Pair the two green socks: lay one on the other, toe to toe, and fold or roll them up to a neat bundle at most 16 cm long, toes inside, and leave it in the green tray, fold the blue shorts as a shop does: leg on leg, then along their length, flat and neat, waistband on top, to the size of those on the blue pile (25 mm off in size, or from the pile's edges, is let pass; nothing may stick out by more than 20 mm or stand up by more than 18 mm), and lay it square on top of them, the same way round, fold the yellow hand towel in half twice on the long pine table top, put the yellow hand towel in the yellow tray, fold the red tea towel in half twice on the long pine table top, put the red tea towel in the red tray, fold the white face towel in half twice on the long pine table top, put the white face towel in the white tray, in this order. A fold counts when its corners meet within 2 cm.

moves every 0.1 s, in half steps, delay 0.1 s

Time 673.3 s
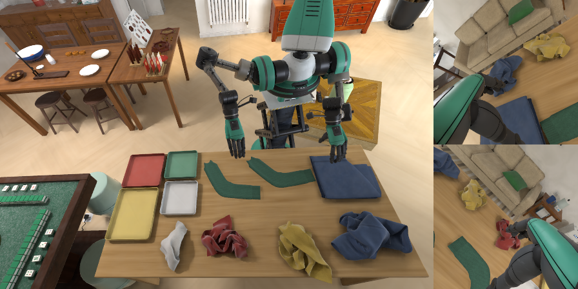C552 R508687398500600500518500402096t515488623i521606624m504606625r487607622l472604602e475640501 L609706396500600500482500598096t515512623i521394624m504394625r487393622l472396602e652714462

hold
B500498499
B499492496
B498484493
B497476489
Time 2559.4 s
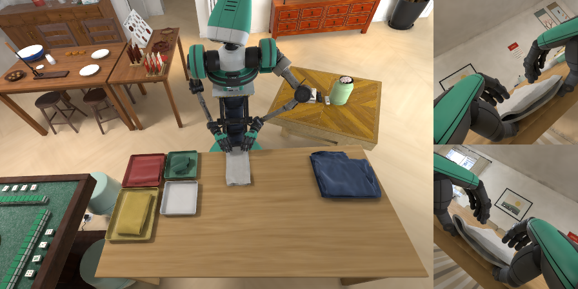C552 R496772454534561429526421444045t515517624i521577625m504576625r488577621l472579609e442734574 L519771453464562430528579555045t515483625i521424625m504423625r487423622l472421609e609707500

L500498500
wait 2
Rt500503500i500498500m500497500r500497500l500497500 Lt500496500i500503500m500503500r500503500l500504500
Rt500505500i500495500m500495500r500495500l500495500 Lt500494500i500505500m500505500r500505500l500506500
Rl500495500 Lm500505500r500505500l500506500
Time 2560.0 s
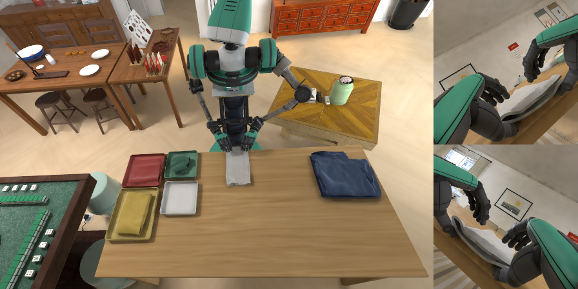C552 R496771454534561429526421444044t515517624i521576625m504576625r488576621l472578609e442734574 L519770453464562430528579555044t515483625i521424625m504424625r487424622l472422609e610707500

R501498502t499505500i500496500m500495500r500495500l500495500 Lt500494500i500505500m500505500r500505500l500504500
Rt499504500i500496500r500496500 Lt500496499i500501500m500501500r500506500l500505500
Rt499500500i501500500m501500500r500496500l500496500 L500498500t500491498i500504499m500502499r500506500l500505500
Rt500505499i500497500m500499500r500495500l500495500 L500498500t500490498i500504499m500502499r500505500l500505500
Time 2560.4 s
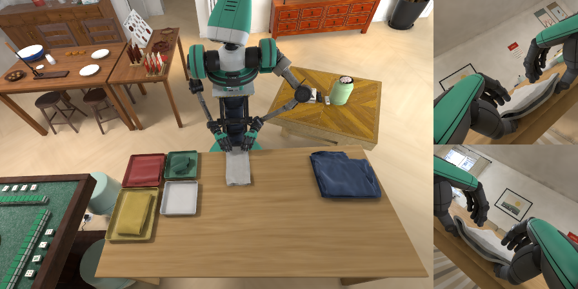C552 R496771454534561429526421444032t515523624i520571625m504570625r488570621l473572609e442734574 L519770453464562430528579555033t515478625i521430625m504430625r487430622l472429609e610707500

Rt500502500r500500501l500499500
Rt501505499m500498500r500497500l500497500 Lt500493499
Rt501507498i500497499m500497499r500497500l500497500 Lm500501500r500501500
Rt500500501i501500500m500499500r500502500l500502500 Lt499502500i500498501m500500501r500496500l500496500
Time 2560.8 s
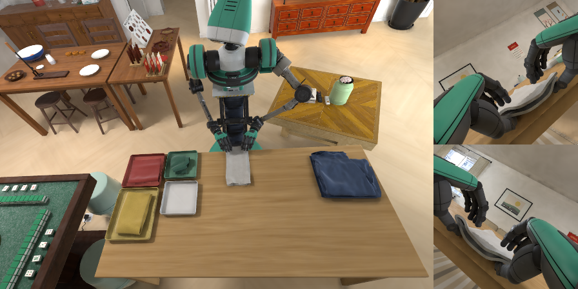C552 R496771454534561429526421444027t515526624i521568625m504569625r488567622l473568609e442734574 L519770454464562430528578555026t516473624i521434624m504431625r487435622l472434609e610707500

R498498501t500498501r500503500 L499498498
R498496501t499497501 L500496500
R497496503i500501500m500501500 L503498501t498502500
R497496503 L503498503t499500500
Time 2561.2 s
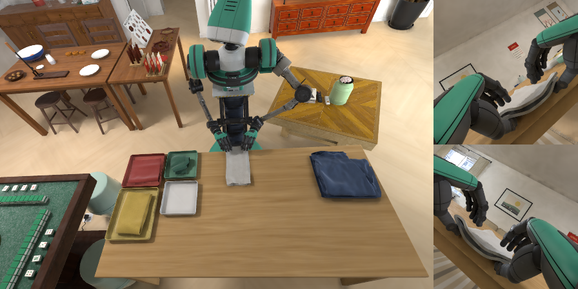C552 R495770454534561429526421444028t515525625i522568625m504568625r488568622l473570609e441734575 L519770454464562430528579555029t515475624i521432625m504431625r487432622l472430609e610707500

R499496503 L501498504
hold
hold
Rt500501500
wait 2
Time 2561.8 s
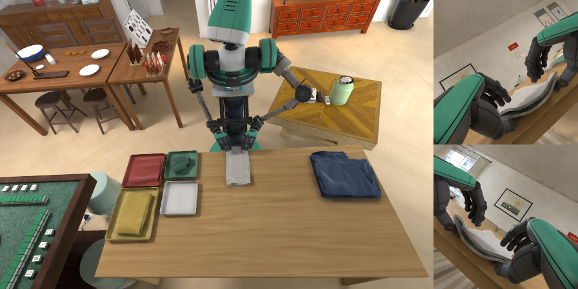C552 R495770455534561429526421444028t515525625i521568625m504568625r488569622l473571609e441733575 L520770454464562430528579555029t515475624i521432625m504431625r487431622l472430609e610706501

Rt500506500i500496500m500495500r500495500l500495500 L501500502t500495500i500505500m500505500r500506500l501505500
R499500503
Rr500495500l500495500 Li500505500m500506500l500505500
Rt500505500i500496500m500495500r500495500l500495500 Lt500496500i500505500m500506500r500506500l500505500
Rt500505500i500496500m500495500r500495500l500495500 Lt500496500i500505500m500506500r500506500l500504500
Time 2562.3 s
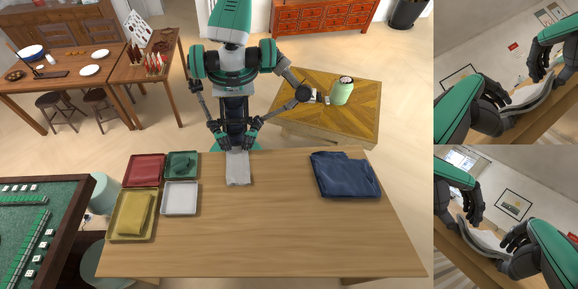C552 R495770455534561429526421444018t515531625i521565625m504564625r488563622l473566609e441733576 L520770455464562430528579555019t515471624i521437625m504437626r487437622l472435609e610707501

Rt500505500i500496500m500495500r500495500l500495500 Lt500501500i500505500m500506500r500506500l500505500
Rt500505500i500496500m500495500r500495500l500495500 Li500506500m500506500r500506500l500505500
Rt500505500i500496500m500495500r500495500l500495500 Li500506500m500506500r500506500
Rt500505500i500496500m500495500r500495500l500495500 L500500500i500506500m500506500r500506500l500505500
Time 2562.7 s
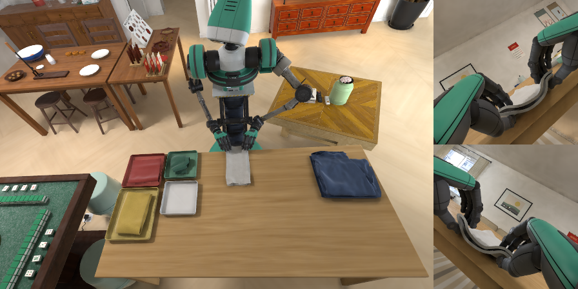C552 R495770455534561429526421444007t515536625i521560625m504558625r488557622l473559609e441733576 L520770455464562430528579555012t515471624i521443626m504444626r487445622l472441609e610707501

Rt500506500i500495500m500495500r500494500l500495500 Li500506499m500506499r500506500l500505500
Rt500508500i500495500m500494500r500494500l500495500 Li500506499m500506499r500506499l500505500
R498502501i500493499m500493499r500494500l500495500 L501502502i500505499l500505500
R497504503t500504498i499492499m501492498l500495500 L501502504t501491498i500503499m500501499l500505500
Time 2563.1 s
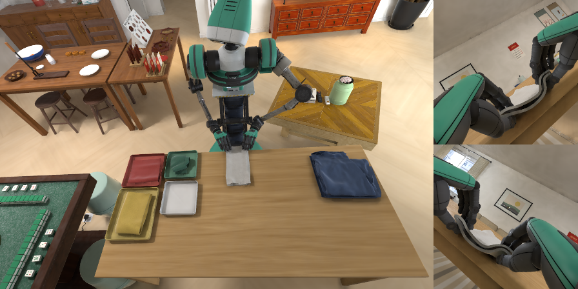C552 R495770455534561429526421444004t515538626i522558627m503555627r488550622l472553609e441733576 L520770455464562430528579555007t515472624i521450625m504451625r487452622l472447609e610707501

R498504505i499491499m501492498 L503504503t502482496i499507497m500503498
Rt501517495i499492497m501494497 L503502503t502476492i499510495m501505497
R498504501t502526492i499490495m500494496 Lt502477493
Rt502531491i499489495m500494496 L501502502t503477493i499510496m501507497
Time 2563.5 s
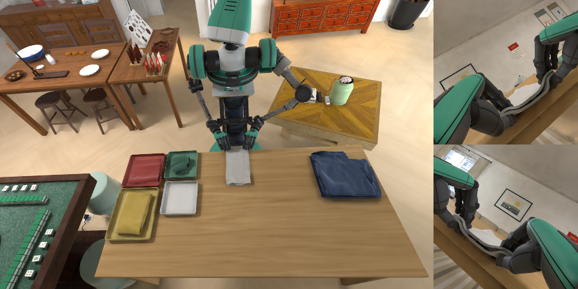C552 R495771456534561429526421444003t515536626i521556627m504552627r488547622l473549609e441733576 L520770455464562430528579555003t515469624i521452625m504451625r487453621l472451609e610707501

Rt501522494i499490497m501493497
Rt501516495i499491497m501493497
R500500500t501517495 Lt502478493i500513495m500508497
Ri499489496
